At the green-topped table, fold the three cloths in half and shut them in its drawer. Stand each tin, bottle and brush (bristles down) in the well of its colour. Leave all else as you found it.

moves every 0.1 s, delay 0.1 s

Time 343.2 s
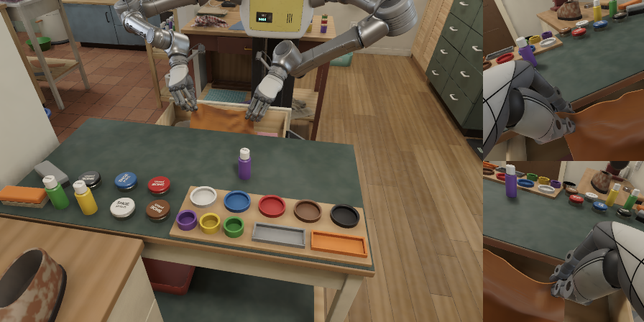C539 R458633494535592482476490403000t517542636i525554636m506552636r489552631e388580593 L509634480462592496524514596000t518455634i525442637m506445635r489448631e616557501

R500502491499500500500t502517494 L499502492t501487496
R500504491498500500500t502517494 L500504493499500501500t501487496
R500506492t502517494 L500505494498500501500t501487496
R499507494498500501500t502517494 L500506495t501488495
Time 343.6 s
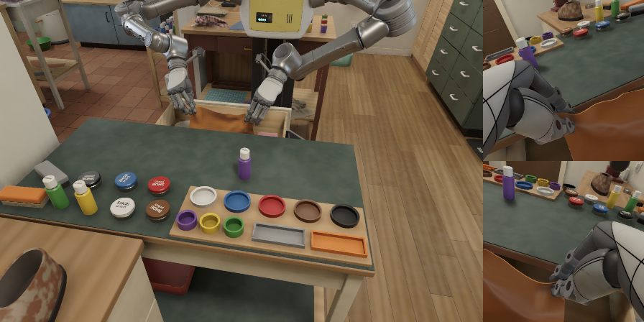C539 R457635489535591480476488404000t517542636i525554636m506552636r489552631e389582590 L508635476461592495524515596000t518455635i525442637m506446635r489448631e616558501

R500507495498500501500t502517494 L500506496498499500500t501488495
R501507497498500500500t502517494 L501506497497499500500t501488496
R501506499498500500500t502517494 L501507499498500501500t501487496
R500506500497501501500t502517495 L501507500498500501500t501487496
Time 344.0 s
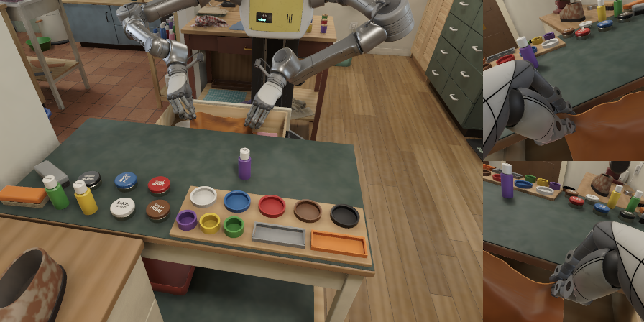C539 R457638487535591478477486404000t517542636i525554636m506552636r489552631e390585590 L508638474461592492524518595000t518455634i525443636m506446635r489448631e615561501

R501506500t502517495 L501506500498500501500t501488496
R501506500498500500500t502517495 L500505501498500500500t501488495
R501504501t502517494 L501503501t501488495
Rt502517494 L501501501499500500500t501488496e499500500
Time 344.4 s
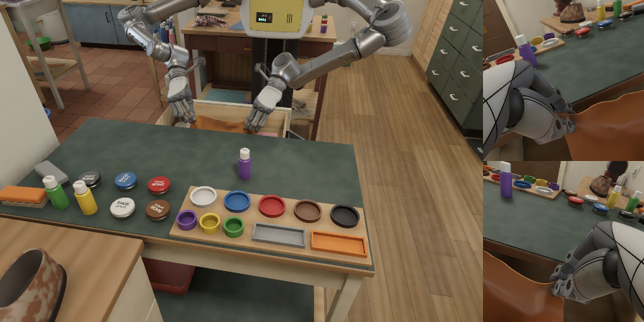C539 R457641487534591475476483404000t517542636i525554636m506552636r489552631e391587591 L508641474461592490524520595000t518455634i525443636m506446635r489448631e615565501

R501499501t502517494 Lt501488496e499499500
Rt502517494 Lt501487496
Rt502517494 Lt501488496
Rt502517494 Lt501488496
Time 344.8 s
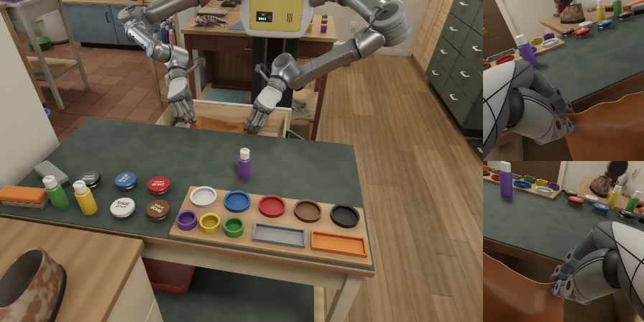C539 R457641487534591475476483404000t517542636i525554636m506552636r489552631e391587591 L508641474461591490524521595000t518455634i525443636m506446635r489448631e615565501

Rt502517494 Lt501488496
Rt502517494 L501498500t501488496
Rt502517494 Lt501488496
Rt502517494 L500499500t501488496
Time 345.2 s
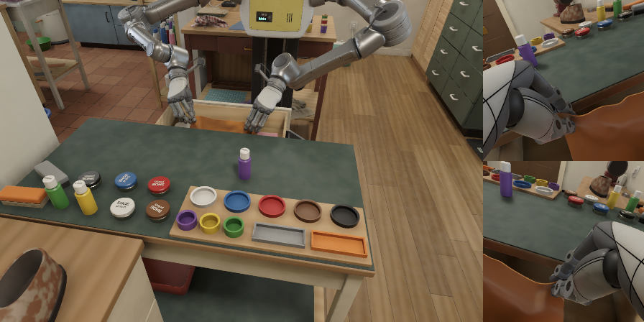C539 R457641487534591475476483404000t517542636i525554636m506552636r489552631e391587591 L508641474461591490524521595000t518455635i525443636m506446635r489448631e615565501

Rt502517495 Lt501488496
Rt502517495 Lt501488496
Rt502517495 Lt501488496
Rt502517494 Lt501488496
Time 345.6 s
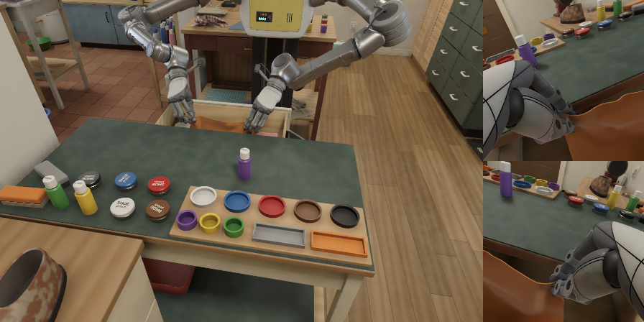C539 R457641487534591475476483404000t517542636i525554636m506552636r489552631e391587591 L508641474461591490524521595000t518455635i525443636m506446635r489448631e615565501

Rt502517494 Lt501488496
Rt502517494 Lt501488496
Rt502517494 Lt501488496
Rt502517494 Lt501488496
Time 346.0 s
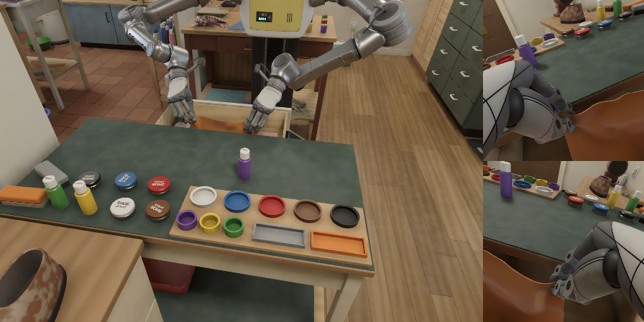C539 R457641487534591475476483404000t517542636i525554636m506552636r489552631e391587591 L508641474461591490524521595000t518455635i525443636m506446635r489448631e615565501

Rt502517494 Lt501488496
Rt502517494 Lt501488496
Rt502517494 Lt501488496
Rt502517494 Lt501488496
Rt502517494 Lt501488495
Rt502517495 Lt501488496
Rt502517495 Lt501488496
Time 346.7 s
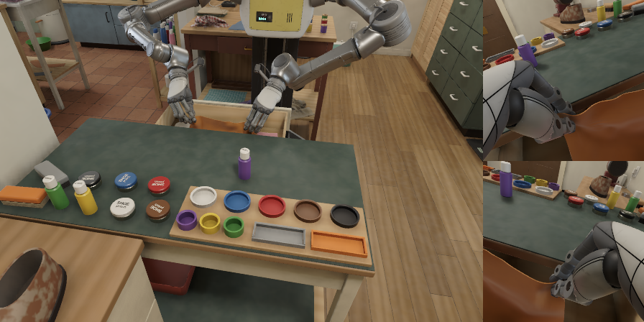C539 R457641487534591475476483404000t517542636i525554636m506552636r489552631e391587591 L508641474461591490524521595000t518455635i525443636m506446635r489448631e615565501

Rt502517495 Lt501488496
Rt502517494 Lt501488496
Rt502517494 Lt501488496
Rt502517494 Lt501488496
Rt502517494 Lt501488496
Rt502517494 Lt501488496
Rt502517494 Lt501488496
Rt502517494 Lt501488496
Rt502517494 Lt501488496
R501499502t502517494 L502499502t501488496
R502499505499500501500t502517494 L502499504499500500500t501488495
R503499508t502517495 L502499506498501500500t501488495
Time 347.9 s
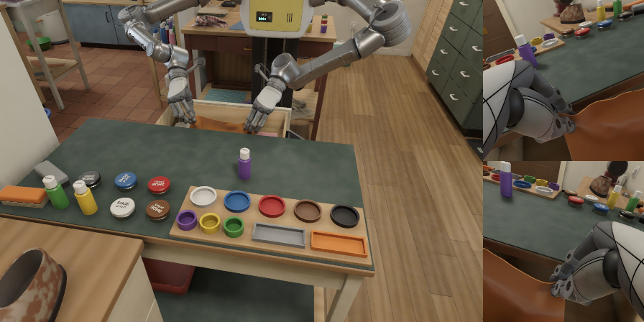C539 R457641487534591475476483404000t517542636i525554636m506552636r489552631e391587591 L508641474461591490524521595000t518455635i525443636m506445635r489448631e615565501

R503499510498501501500t502517495 L502499509497501500500t501488496
R504499513498501501500t502517495 L503499511497501500500t501488496
R504499515498501501500t502517494 L503499513497500500500t501488496m500503499e499503500
R504499515498501501500t502517494 L503499513497500500500t501488496
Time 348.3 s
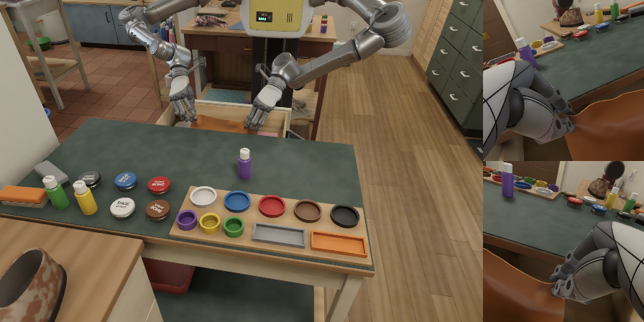C539 R458641491533590473475480405000t517542636i525554636m506552636r489552631e390588594 L508641477461591487525524594000t518455635i525443636m506446635r489448631e615567501

R503499515498501501500t502517494 L503500513497500500500t501488496
R503499514t502517494 L503501513t501488496
R504502514499500501500t502517494 L503502514498501500500t501488496
R503504515t502517494 L503503514498501500500t501488496
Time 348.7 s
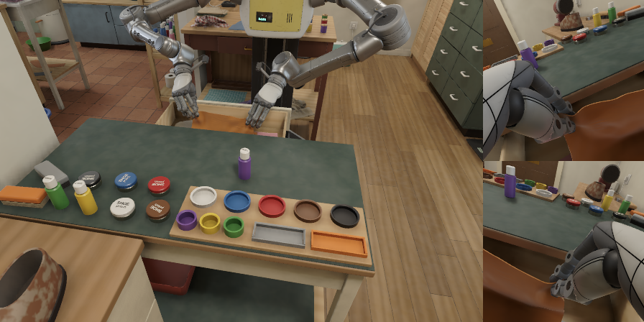C539 R459641497532590470475478406000t517542636i525554636m506552636r489552631e390589599 L509641482461591483524528593000t518455635i525443636m506446635r489448631e616568502

R503505515499500500500t502517494 L503505514498500500500t501488495e498508501
R503507514t502517494 L502507513t501488495e497508501
R503508513t502517494 L502508512499500500500t501488496e497508501
R503509512t502517495 L503508511t501487496
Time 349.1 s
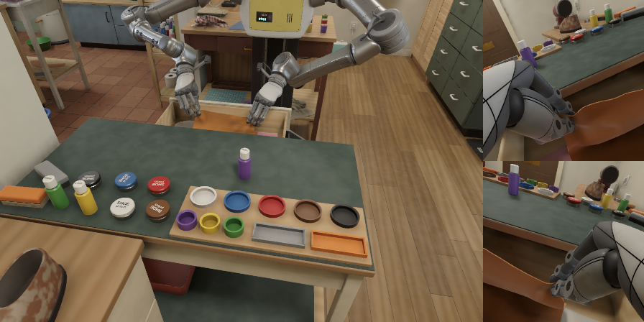C539 R460644502531590469475476406000t517542636i525554636m506552636r489552631e389591604 L510643488461590481525530592000t518455634i525443636m506446635r489448631e615572502

R503509512t502517495 L503508511t501487496
R503509512t502517494 L502508510t501488496
R503510511t502517494 L502509510t501488495
R502510509501500500500t502517494 L502510509t501488495
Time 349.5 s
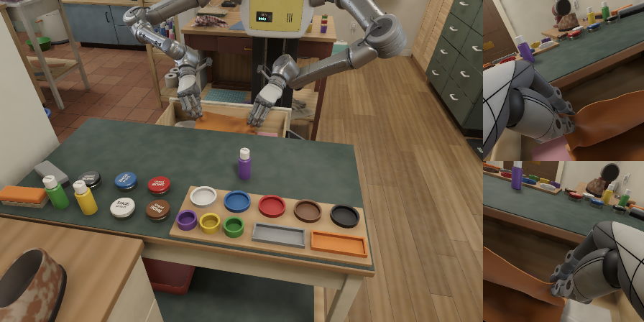C539 R460648507531590469475476406000t517542636i525554636m506552636r489552631e390593608 L511647492461590481525531592000t518455635i525443636m506446635r489448631e615576503

R502511508t502517494 L502510508t501488496
R502510507501500500500t502517494 L502509506t501487496e498506501
R502510506501500500500t502517494 L502509505t501487496e497506501
R501510505501500500500t502517494 L501509504t501487496e498508502
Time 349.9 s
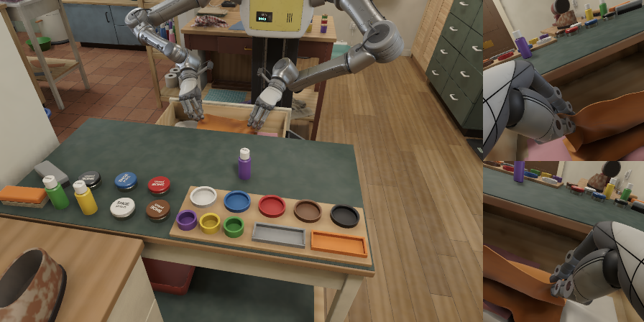C539 R461653511532590470475477406000t517542636i525554636m506552636r489552631e391595611 L511651495461590481525531592000t518455635i525443636m506446635r489448631e614580504

R501510504502500500500t502517495 L501509504t501488495e499508502
R502508503t502517495 L502509503t501488495e499506502
R502507502501500500500t502517494 L502508502501500500500t501488495
R501506502501500500500t502517494 L501506502t501487496
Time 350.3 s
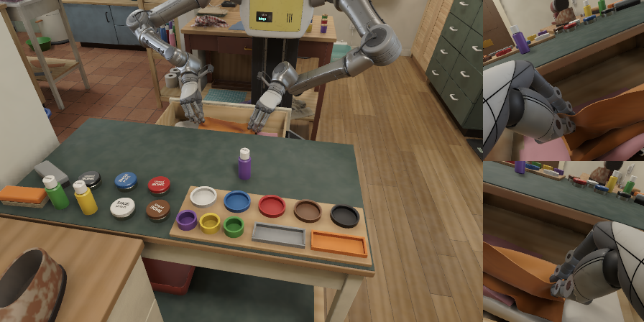C539 R461657512532591472475480405000t517542636i525554636m506552636r489552631e391597611 L511655496461590481525531592000t518455635i525443636m506446635r489448631e614583505

R500505501t502517494 L500505502t501487496
R501502501t502517494 Lt501487496
R501500501t502517494 L501500500t501487496
Rt502517494 Lt501488495
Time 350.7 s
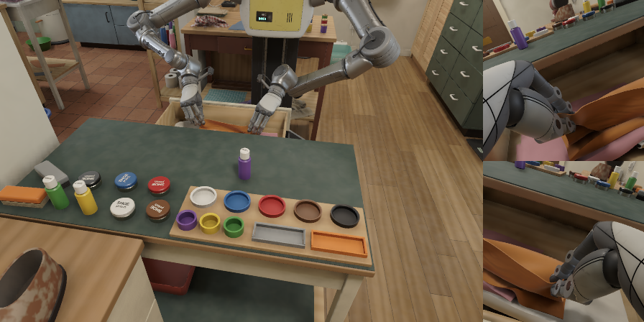C539 R461660512532591473475481405000t517542636i525554636m506552636r489552631e392598611 L511658497461590481525530592000t518455635i525443636m506446635r489448631e614585505

Rt502517494 Lt501488495
Rt502517495 Lt501488495
Rt502515495i498492497m500497498r499501500 Lt501489496i498509497m500502499r500499500
Rt501508497i499499499m500502499r499505501 Lt500495498i499503498m500498499r500495500
Rt500500498i500508501m500508499r500508500 Lt499503500i499497499m500494500r500492500
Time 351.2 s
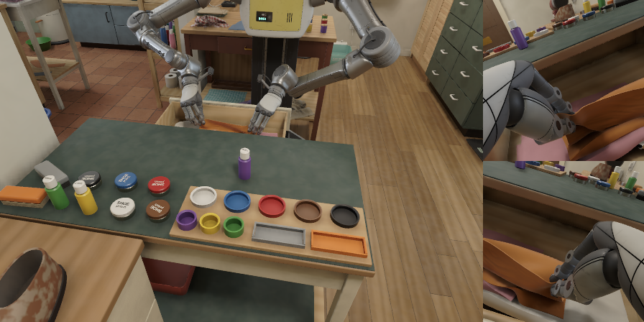C539 R461660512532591473475481405000t517542636i526554636m506553636r489552631e392598612 L512658497461590481525530592000t518455634i525444636m506446635r489448631e614585505

Rt500498499i500509501m500509500r500508500 Lt499505500i500494500m500492501r500492500
Rt500498499i500509500m500508500r500506500 Lt499506500i499496499m501493501r500494500
Ri500509500m500503500 Li500497500m501497500
Lt500501500
